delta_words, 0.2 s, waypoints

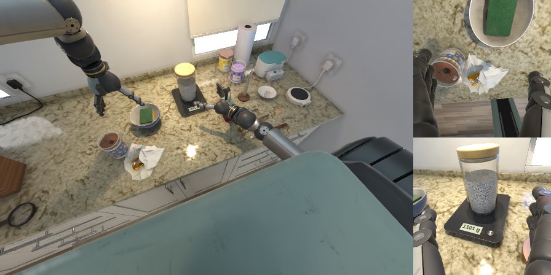R 8 505 532, -66 15 74, 75 0 67, 126, tips 0 -76 145, 23 74 147, 0 74 146, -23 74 147. L -333 430 400, 0 100 0, 98 0 20, 126, tips 0 76 145, 23 -74 147, 0 -74 147, -23 -74 147. Camera 642, 0 86 51, 100 0 0

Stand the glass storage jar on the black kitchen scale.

R right 47 up 30 near 37 tipaway 0t500501500i500500500m500500500r500500500 L right 0 tipaway 0 close 1t500499500i500500500m500501500r500501500
